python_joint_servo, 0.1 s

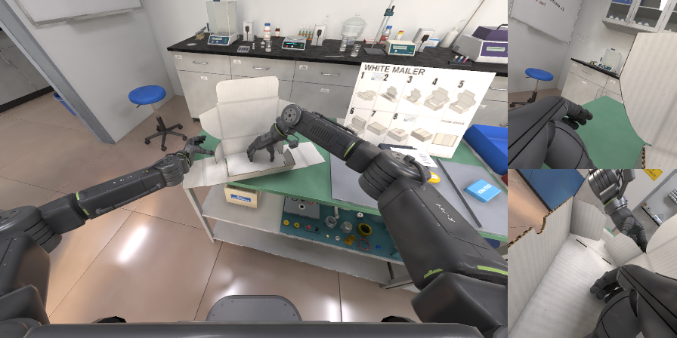R joints 74 21 -75 63 102 -68 -55, 590 -30 815, 1 1 -100, 2 100 1, 65, tips 13 1 105, 17 78 105, 3 79 105, -11 79 102, -23 79 90. L joints 56 54 -75 103 -7 -36 151, 632 173 848, 57 -70 -43, -81 -58 -12, 81, tips 12 9 103, 18 -88 105, 3 -90 106, -11 -90 102, -24 -88 86. Torso joints 604. Base. Head 0 48. Camera 129 1 1272, 67 0 -74, 0 -100 0
right.servo_j([1.297, 0.367, -1.305, 1.099, 1.786, -1.179, -0.958])
right.gripper.move(0.065)
right.move_thumb(0.013, 0.001, 0.105)
right.move_index(0.017, 0.078, 0.105)
right.move_middle(0.003, 0.079, 0.105)
right.move_ring(-0.011, 0.079, 0.102)
right.move_little(-0.023, 0.079, 0.090)
left.servo_j([0.969, 0.939, -1.309, 1.803, -0.125, -0.620, 2.629])
left.gripper.move(0.081)
left.move_thumb(0.012, 0.009, 0.103)
left.move_index(0.018, -0.088, 0.105)
left.move_middle(0.003, -0.090, 0.106)
left.move_ring(-0.011, -0.090, 0.102)
left.move_little(-0.024, -0.088, 0.086)
torso.move(0.604)
base.move(0.000, 0.000, 0.000)
head.move(-0.001, 0.839)

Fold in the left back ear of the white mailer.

right.servo_j([1.284, 0.358, -1.312, 1.078, 1.783, -1.176, -0.972])
right.gripper.move(0.050)
right.move_thumb(0.014, 0.009, 0.105)
right.move_index(0.017, 0.079, 0.105)
right.move_middle(0.003, 0.078, 0.107)
right.move_little(-0.024, 0.080, 0.089)
left.servo_j([0.978, 0.900, -1.308, 1.770, -0.096, -0.548, 2.621])
left.move_thumb(0.013, 0.011, 0.102)
left.move_index(0.018, -0.089, 0.105)
left.move_middle(0.003, -0.089, 0.105)
torso.move(0.603)
head.move(-0.003, 0.839)
